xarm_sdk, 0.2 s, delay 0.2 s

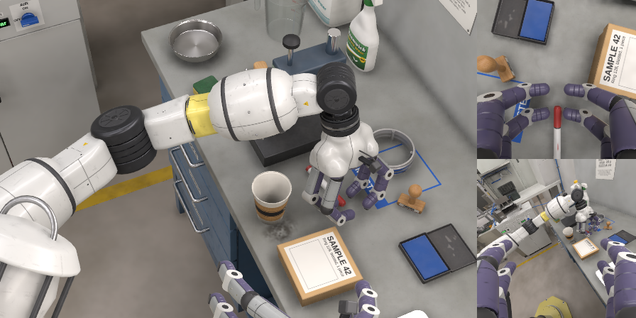R 534 -99 420, 31 82 -48, 81 -49 -32, 202, tips 29 -117 235, 29 116 235, -29 116 235, -29 -116 235. L 920 173 20, 1 -32 -95, -100 -5 0, 28, tips 29 27 210, 29 -27 211, -29 -27 211, -29 27 211. Camera 162 -523 1519, 33 51 -80, 84 -54 0
right.set_servo_cartesian([534.1, -98.6, 420.4, -146.9, -54.7, 30.9])
right.set_gripper_position(850)
right.move_thumb(29.5, -116.6, 234.6)
right.move_index(29.5, 116.4, 234.7)
right.move_middle(-29.5, 116.4, 234.7)
right.move_ring(-29.5, -116.4, 234.7)
left.set_servo_cartesian([920.3, 173.0, 19.8, 179.8, -18.6, -87.3])
left.set_gripper_position(119)
left.move_thumb(29.5, 27.1, 210.4)
left.move_index(29.5, -26.7, 210.8)
left.move_middle(-29.5, -26.7, 210.8)
left.move_ring(-29.5, 26.9, 210.7)

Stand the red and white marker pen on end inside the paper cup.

right.set_servo_cartesian([534.3, -98.9, 420.2, -146.9, -54.7, 30.9])
left.set_servo_cartesian([926.4, 173.3, 12.5, 179.8, -18.6, -85.8])
left.set_gripper_position(120)
left.move_thumb(29.5, 27.0, 210.4)
left.move_index(29.5, -27.0, 210.0)
left.move_middle(-29.5, -27.0, 210.0)
left.move_ring(-29.5, 26.9, 210.0)
